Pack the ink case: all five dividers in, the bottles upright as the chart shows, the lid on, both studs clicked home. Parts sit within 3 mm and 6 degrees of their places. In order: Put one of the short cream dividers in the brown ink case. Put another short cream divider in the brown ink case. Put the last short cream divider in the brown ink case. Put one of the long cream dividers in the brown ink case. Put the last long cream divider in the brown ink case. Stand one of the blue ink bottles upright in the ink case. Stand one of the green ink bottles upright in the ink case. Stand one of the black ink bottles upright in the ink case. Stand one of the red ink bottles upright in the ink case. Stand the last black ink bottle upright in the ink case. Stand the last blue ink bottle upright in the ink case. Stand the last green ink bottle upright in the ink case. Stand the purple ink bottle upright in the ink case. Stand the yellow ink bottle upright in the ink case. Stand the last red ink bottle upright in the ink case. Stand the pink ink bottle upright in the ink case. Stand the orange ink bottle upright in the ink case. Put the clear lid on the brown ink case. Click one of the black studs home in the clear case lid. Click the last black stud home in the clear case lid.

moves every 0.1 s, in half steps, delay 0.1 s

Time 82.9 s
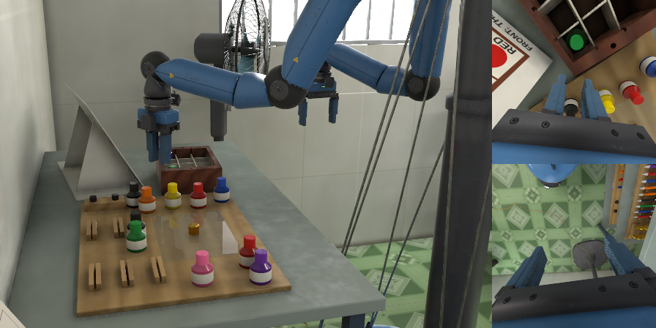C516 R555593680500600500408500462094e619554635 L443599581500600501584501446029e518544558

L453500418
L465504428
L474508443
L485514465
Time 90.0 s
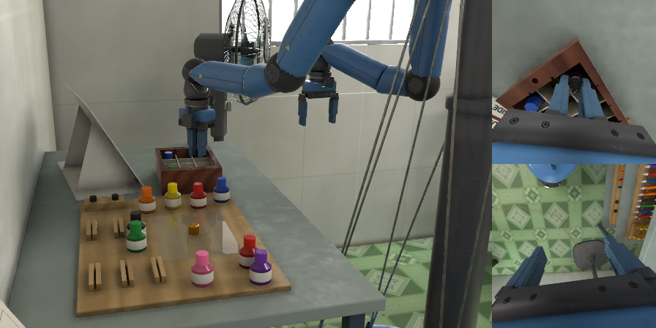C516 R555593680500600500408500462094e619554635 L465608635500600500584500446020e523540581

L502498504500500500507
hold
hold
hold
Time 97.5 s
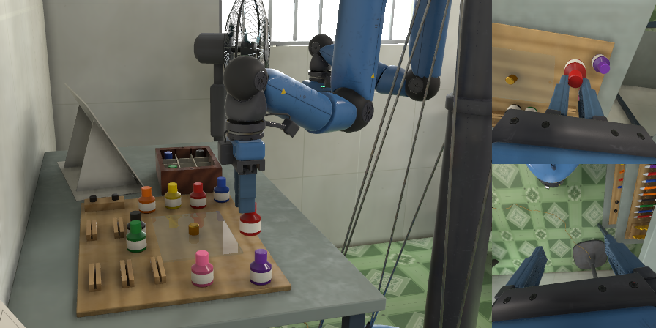C516 R555593680500600500408500462094e619554635 L498590488501600500522500402020e553554542

L485488546500508500500
L475490573500514500500
L467494592502516501500
L464498599502518501500
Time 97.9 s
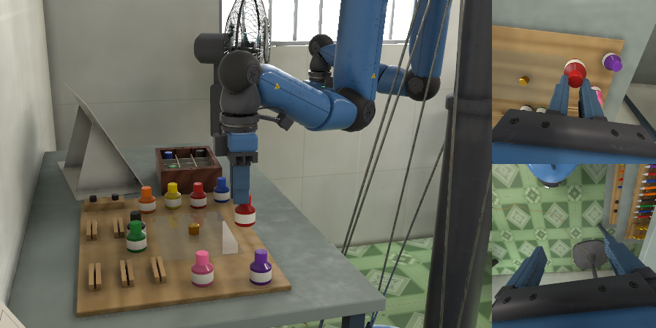C516 R555593680500600500408500462094e619554635 L493588500501600500514500401020e557554546

L465502601502520501500
L467502602502520501500
L465500605502522501500
L468500607502522501500
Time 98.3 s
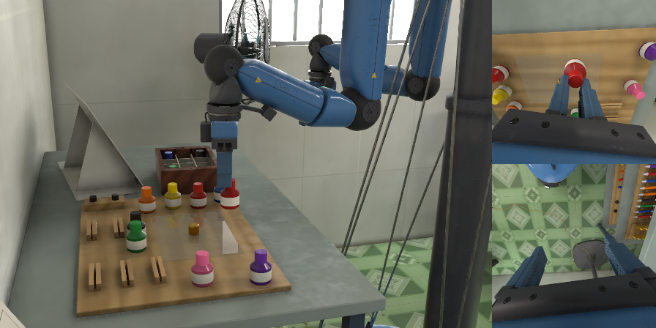C516 R555593680500600500408500462094e619554635 L486589523500600499499499400020e559554547

L475500607502522501500
L476498606503524500500
L473498604503524500500
L471496607502522501500
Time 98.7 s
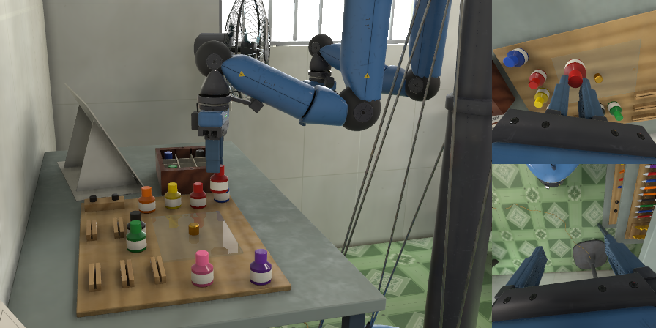C516 R555593680500600500408500462094e619554635 L480588546501600499481500402020e556554546

L473496611502522501500
L476496613502522501500
L479498613503522500500
L481498609503522500500
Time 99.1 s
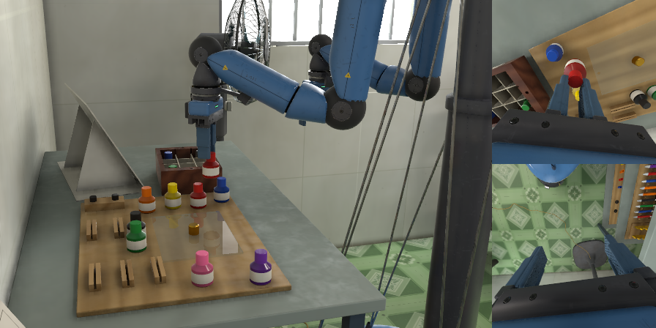C516 R555593680500600500408500462094e619554635 L474588571500600499465499406020e547553550

L484498609501520498500
L486500606500518500500
L488504600502518501500
L491506585503514500500
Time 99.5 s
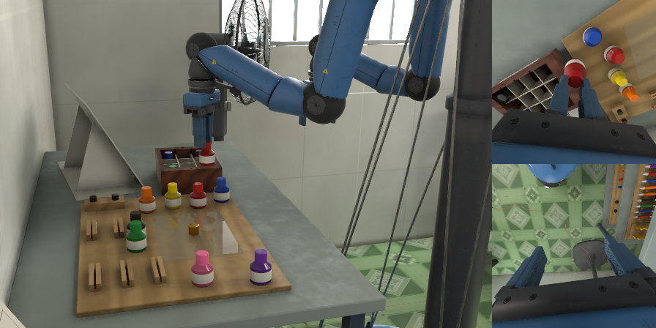C516 R555593680500600500408500462094e619554635 L471588594500600499452499412020e539551558

L495508570503510500500
L498512545502506501500
L499514519
L499510504
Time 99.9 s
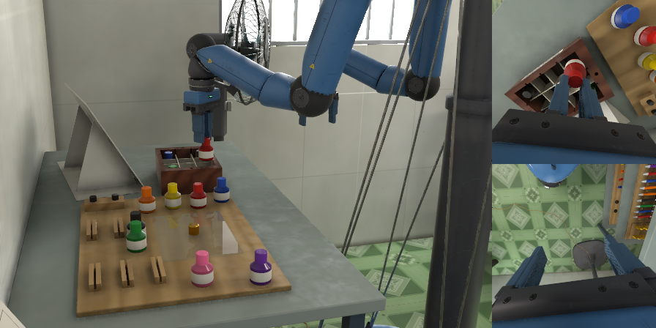C516 R555594680500600500408500462094e619554635 L470591607500600500446500416020e536550562

hold
L500500500
hold
hold
L503502500
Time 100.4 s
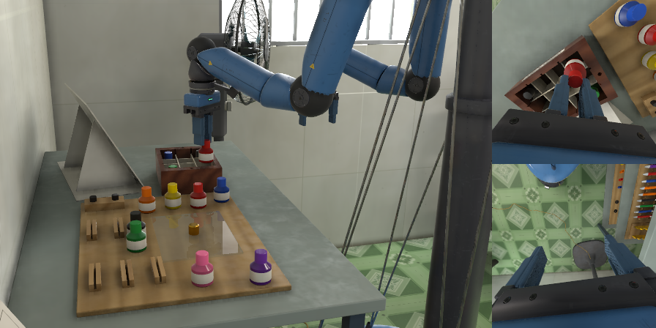C516 R555593680500600500408500462094e619554635 L470591608500600500446500416020e536550562

L504506501
L504518501
L503530500
L503536500
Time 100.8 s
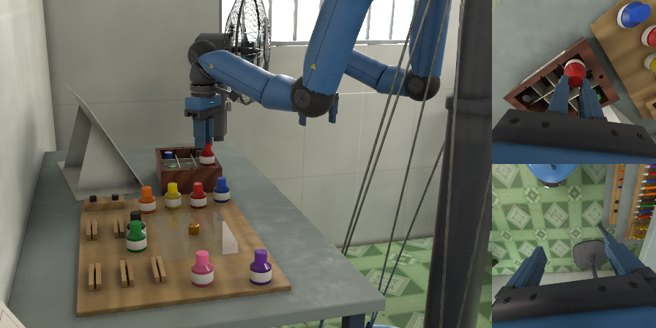C516 R555593680500600500408500462094e619554635 L471596608500600500446500416020e537550561

L502538501
L499540502
L498538499
L498532499
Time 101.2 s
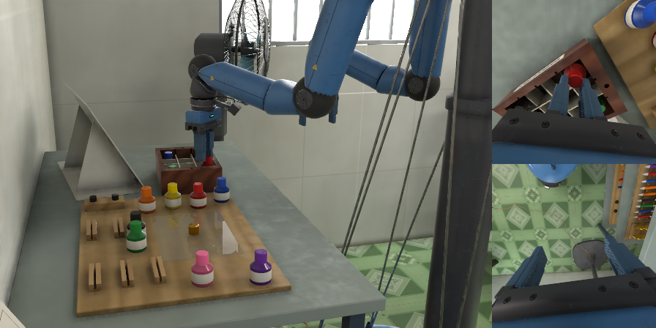C516 R555593680500600500408500462094e619554635 L471604608500600500446500416020e537550561

L500522500
L500510500
hold
hold
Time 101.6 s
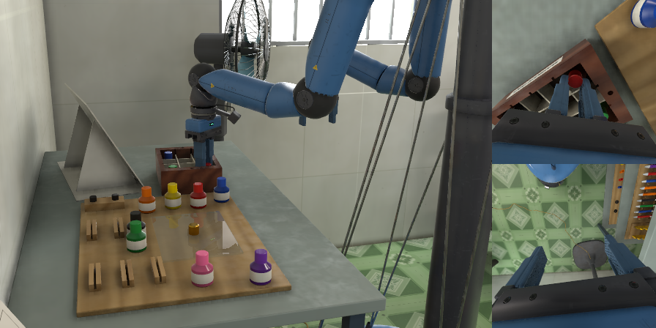C516 R555593680500600500408500462094e619554635 L471608608500600500446500416020e538550561

hold
L500500500
L500502500500500500515
L500502500500500500507
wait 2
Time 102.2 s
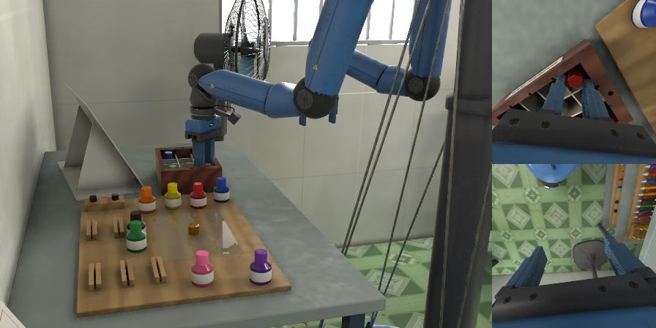C516 R555593680500600500408500462094e619554635 L471608608500600500446500416027e538550561

hold
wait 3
L501480498
L501462496
L494462481500496500500
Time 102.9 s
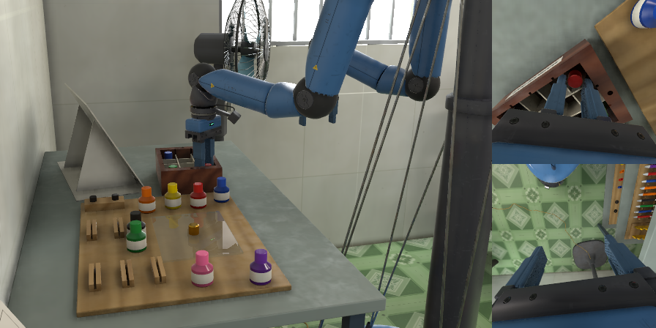C516 R555593680500600500408500462094e619554635 L471605608500600500446500416027e538551560

L487470459500492500500
L480478432500490500500
L472486412498486499511
L466492402498482499500
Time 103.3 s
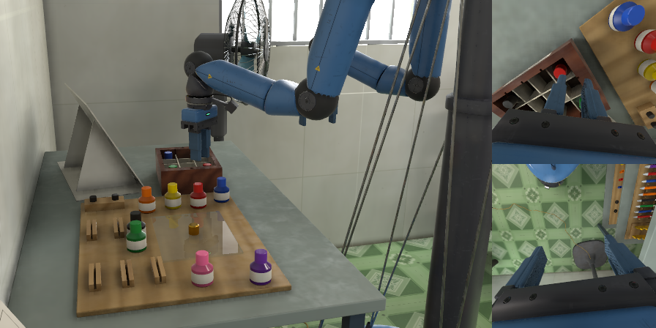C516 R555593680500600500408500462094e619554635 L468599596500600500452500413027e538551556

L466496400500482500500
L467500401500480500500
L469502402500480500500
L469500399497480500500
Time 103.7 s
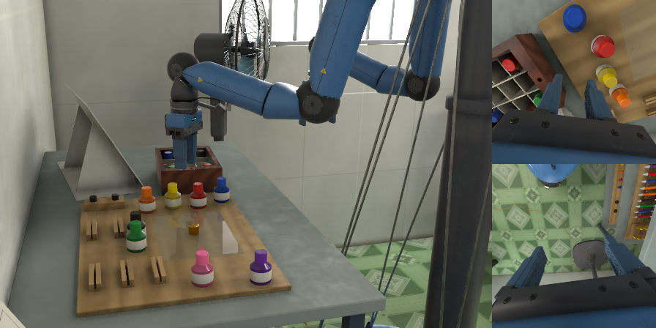C516 R555593680500600500408500462094e619554635 L460598574501600501465501406038e537551551

L466498395497480500500
L468496396500480500500
L469496399500480500500
L466498400497480500500
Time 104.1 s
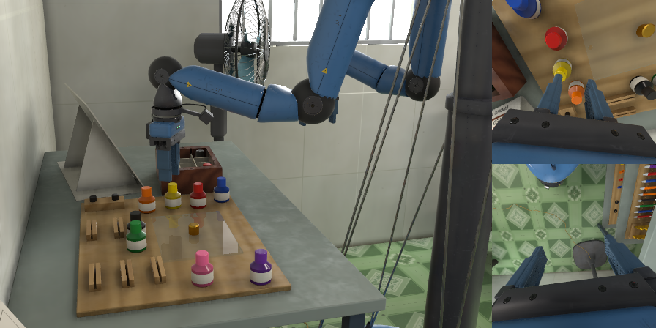C516 R555593680500600500408500462094e619554635 L453598551501600501480501402038e533550547

L463500400497480500500
L468502404499482502500
L470504410499484502500
L474506423498488499500
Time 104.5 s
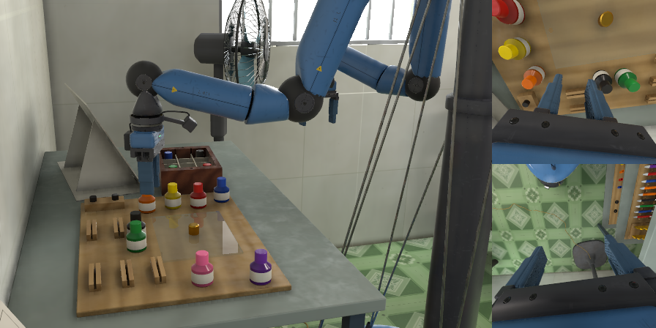C516 R555593680500600500408500462094e619554635 L446598529500600501494501400038e525548541

L480508439498490499500
L488514462
L494516484
L498510496499500502500
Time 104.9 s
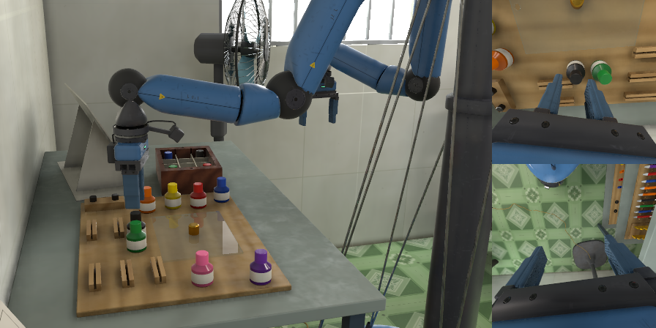C516 R555593680500600500408500462094e619554635 L442601518501600500500500400038e521546537

hold
hold
L500500500
L500502500
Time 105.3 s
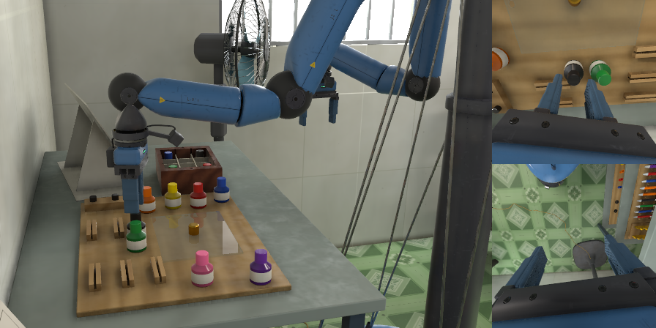C516 R555593680500600500408500462094e619554635 L442602518500600500500500400038e521546537

L502512501
L504520501
L504522501
L502518501
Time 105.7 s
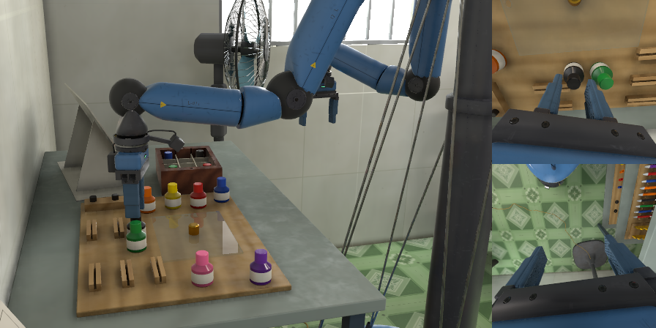C516 R555593680500600500408500462094e619554635 L442606518500600500500500400038e521546537

L502512501
hold
hold
L500498500500500500462
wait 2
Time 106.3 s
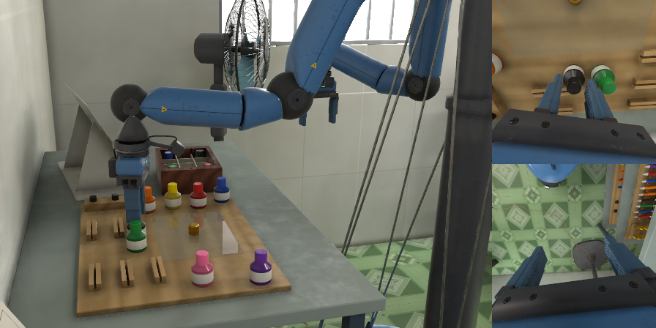C516 R555593680500600500408500462094e619554635 L442607518500600500500500400038e522546538

hold
hold
hold
L500496500
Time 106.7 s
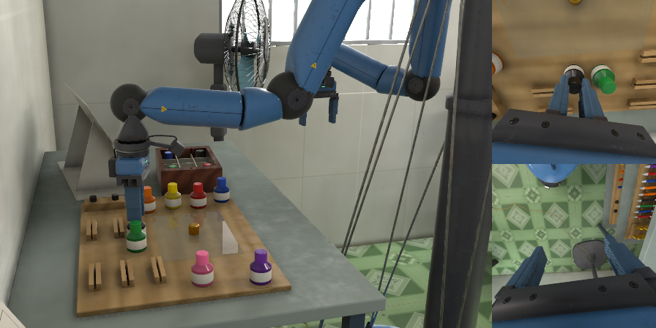C516 R555593680500600500408500462094e619554635 L442607518500600500500500400020e522546538

L500482500
L499464502
L500446503
L500436503
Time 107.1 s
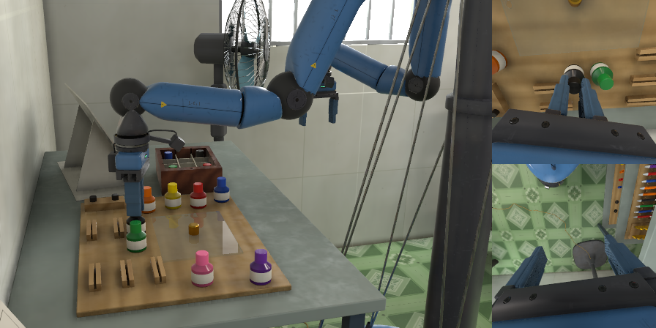C516 R555593680500600500408500462094e619554635 L442602518500600500500500400020e521546538

L498444499
L497458498
L500476497
hold
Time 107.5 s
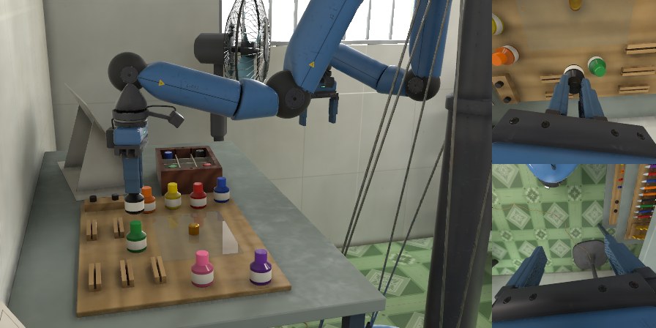C516 R555593680500600500408500462094e619554635 L442591518500600500500500400020e520545537

L500500500
hold
L499498504
L502490521
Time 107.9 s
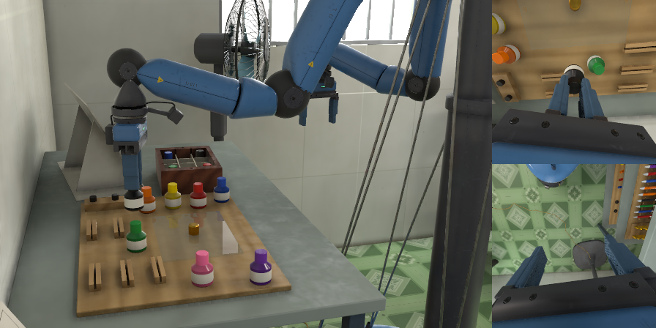C516 R555593680500600500408500462094e619554635 L442590518500600500500500400020e520545537

L503482544500498500500
L503486571500494500500
L504494591500494500500
L506498602500494500500
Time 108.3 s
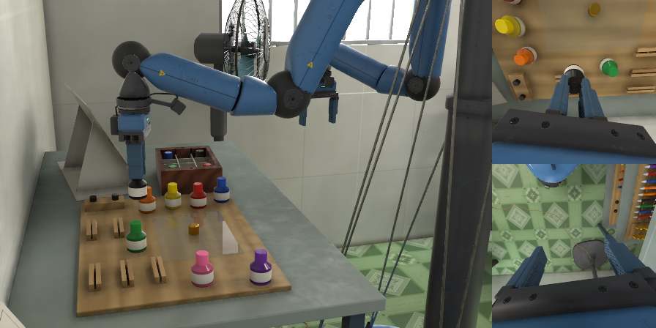C516 R555593680500600500408500462094e619554635 L443588533500600499503499400020e521546542

L508500606502492501500
L508500606503492500500
L506498605501492498500
L505498604500492500500
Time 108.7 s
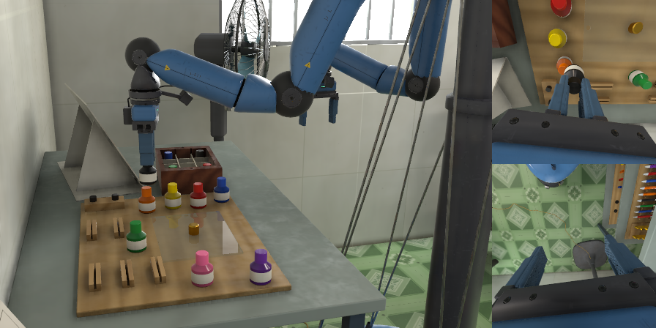C516 R555593680500600500408500462094e619554635 L444588556501600500509500400020e523547550

L508500603502492501500
L511500606502494501500
L511500606503494500500
L509500605501492498500
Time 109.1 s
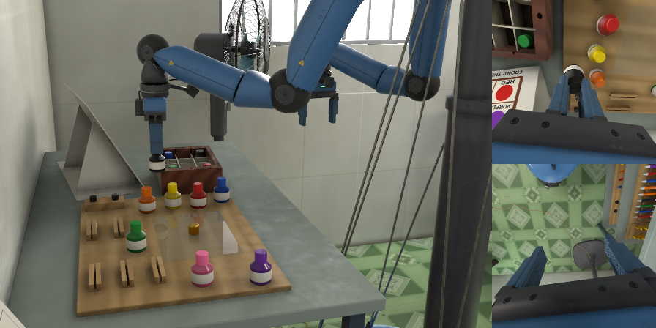C516 R555593680500600500408500462094e619554635 L446588579500600500514500401020e522546557

L509500602500492500500
L507500601502494501500
L508500596502494501500
L507502581
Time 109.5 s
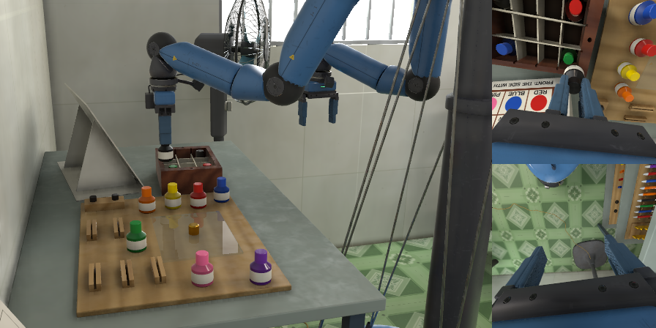C516 R555593680500600500408500462094e619554635 L448588602500600500520500402020e519543566

L505508562501496498500
L502512538
L502514518502500501500
hold
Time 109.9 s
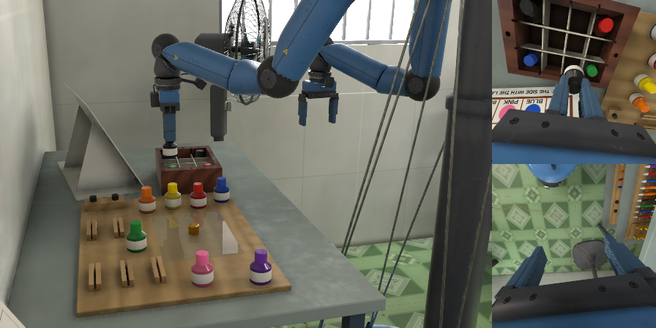C516 R555593680500600500408500462094e619554635 L449591611500600500521500402020e518541571

hold
hold
L500500500
hold
L502502501
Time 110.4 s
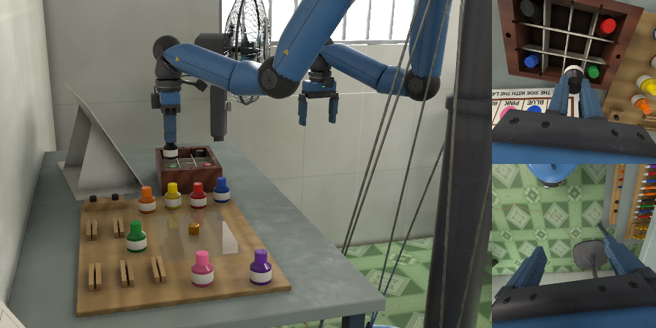C516 R555593680500600500408500462094e619554635 L449591611500600500521500402020e518541570

L502508501
L502520501
L500528500
L500534500
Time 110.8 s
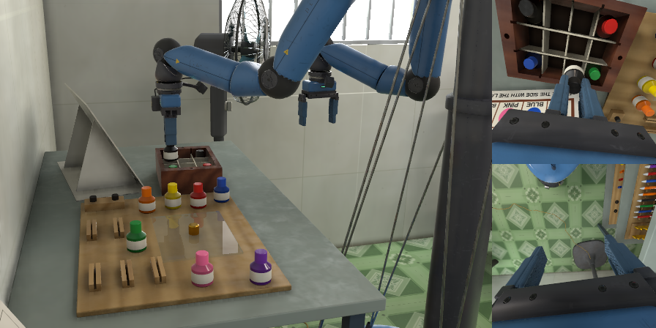C516 R555593680500600500408500462094e619554635 L449595612500600500521500402020e518541570

L499538502
L502542501
L502540501
L503534500
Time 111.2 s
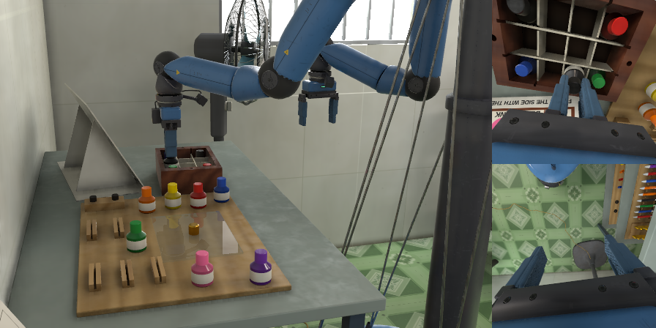C516 R555593680500600500408500462094e619554635 L449603612500600500521500402020e519541570

L501524498
L501512498
L500502500
hold
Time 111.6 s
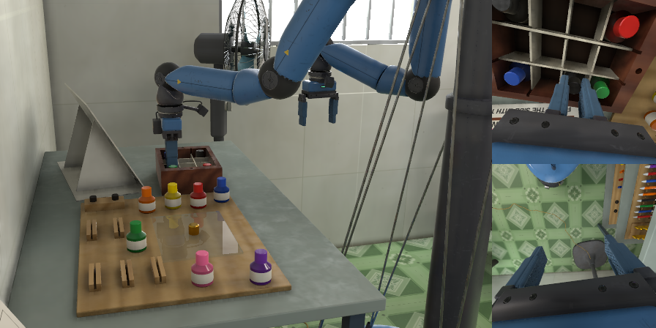C516 R555593680500600500408500462094e619554635 L449608612500600500521500402020e519542570

hold
hold
hold
L501498498500500500515
L501498498500500500510
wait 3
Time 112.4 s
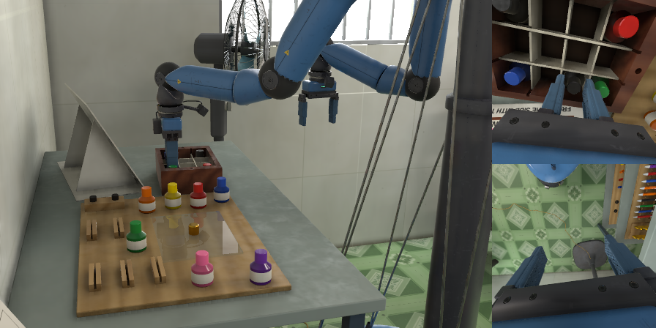C516 R555593680500600500408500462094e619554635 L449608612500600500521500402035e519542570

hold
hold
hold
L500482500
L502464497
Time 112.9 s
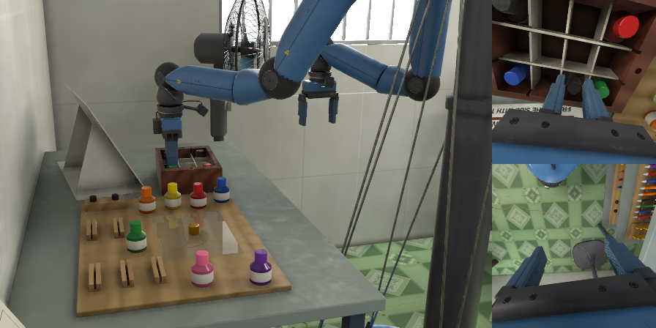C516 R555593680500600500408500462094e619554635 L449607612500600500521500402030e519542570

L514462483
L532470466
L551478445
L565486429498500499507
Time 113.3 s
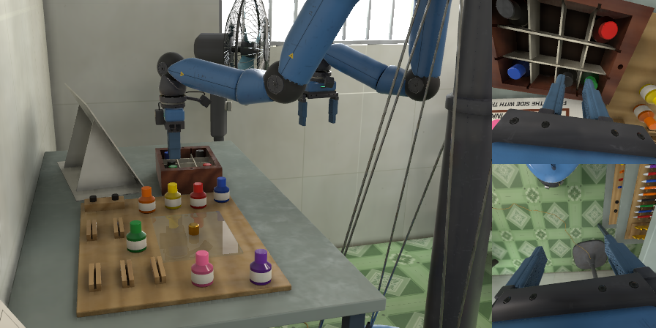C516 R555594680500600500408500462094e619554635 L454600607500600501521501402030e526546565

L574496420
L576504417
L576506417
L573504417
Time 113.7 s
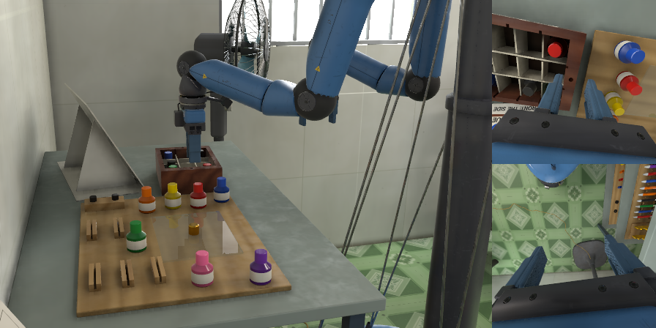C516 R555593680500600500408500462094e619554635 L470599589500600500521500402037e544553553

L564506430
L551508448
L535514468
L517520483
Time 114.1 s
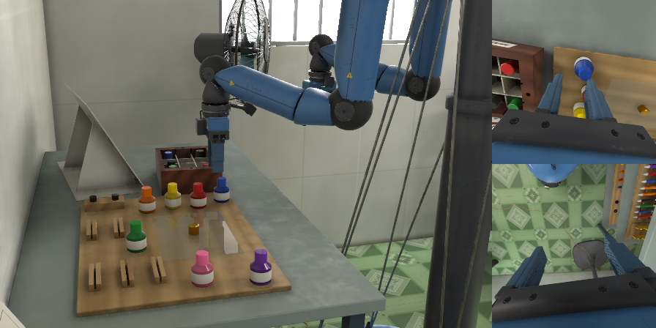C516 R555593680500600500408500462094e619554635 L482600576500600500521500402037e558554546

L506514495
L501504498
hold
hold
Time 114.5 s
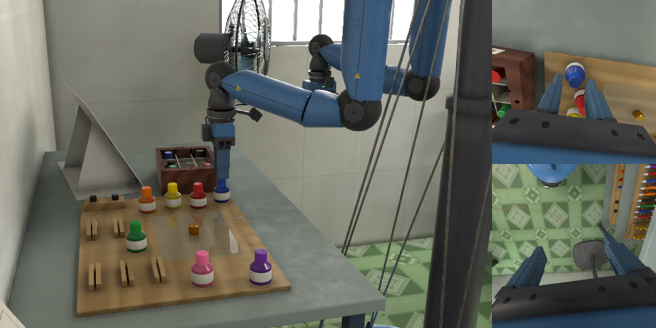C516 R555593680500600500408500462094e619554635 L484603574500600500521500402037e559554546

L501508498
L502518497
L502522497
L501518498
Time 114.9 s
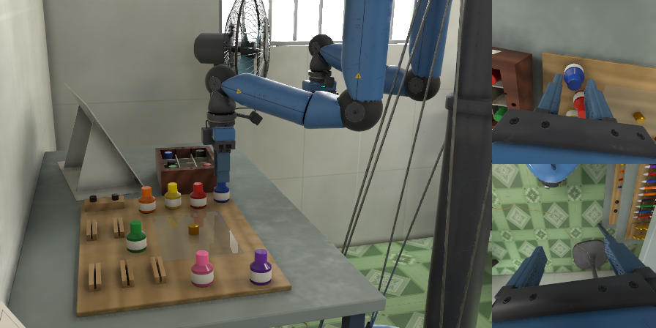C516 R555593680500600500408500462094e619554635 L484606574500600500521500402037e559554546

L500510500
hold
L500500500
L500500500502500501463
hold
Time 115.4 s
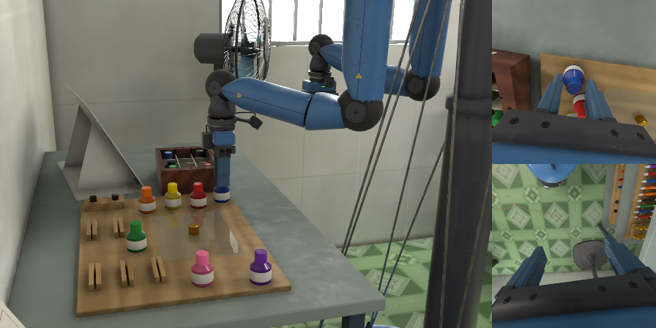C516 R555593680500600500408500462094e619554635 L484607574500600500521500402037e560554546

L500498500500500500500
hold
L500500500
hold
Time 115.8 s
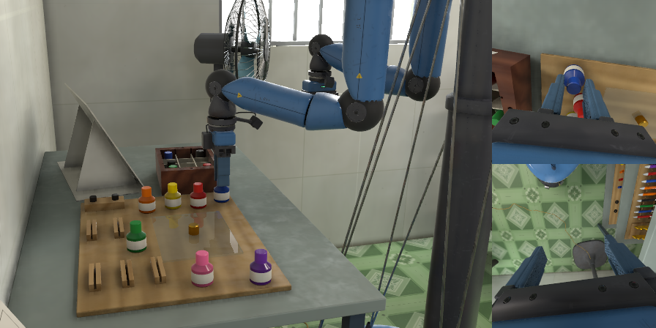C516 R555593680500600500408500462094e619554635 L484607574500600500521500402021e560554546

L501498498
L503484500
L503466500
L501444498
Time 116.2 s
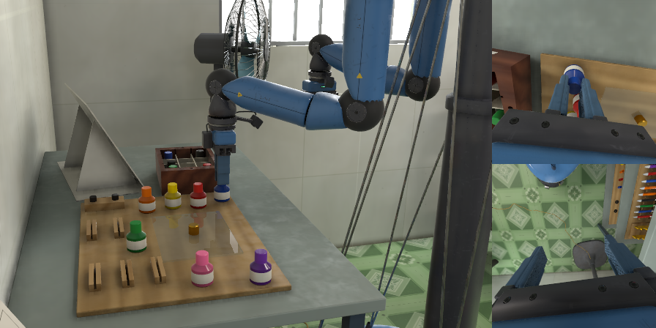C516 R555593680500600500408500462094e619554635 L484605574500600500521500402020e560554545

L500432497
L498440499
L499458502
L499478502
